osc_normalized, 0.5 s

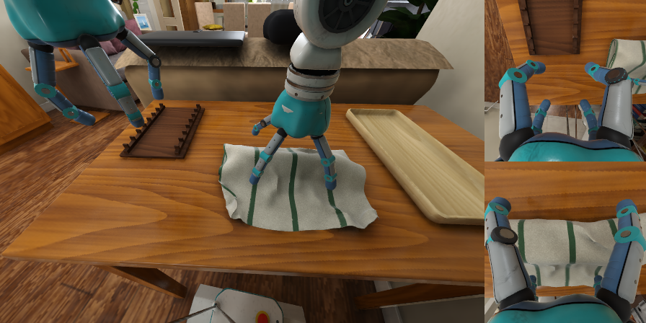R 393 -32 29, 5 0 -100, -64 -77 -4, 126, tips 0 -89 113, 86 0 115, 0 86 115, -86 0 115. L 343 215 139, 9 1 -100, 78 -63 6, 79, tips 0 46 123, 46 0 123, 0 -46 123, -46 0 123. Base. Head 10 45. Camera 158 14 241, 70 12 -71, 17 -98 0

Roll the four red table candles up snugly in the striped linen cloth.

[0.022, 0.001, -0.084, -0.010, 0.066, -0.013, -1.00, 0.000, 0.107, 0.059, -0.087, 0.000, 0.044, 0.000, -0.087, 0.044, 0.087, 0.000, 0.044, 0.000, 0.000, 0.000, 0.000, 0.000, 0.000, -0.26, 0.000, 0.000, 0.000, 0.000, 0.000, 0.000, 0.000, 0.000, 0.000, 0.000, 0.000, 0.000, 0.000, 0.000, 0.000, 0.000, 0.000]
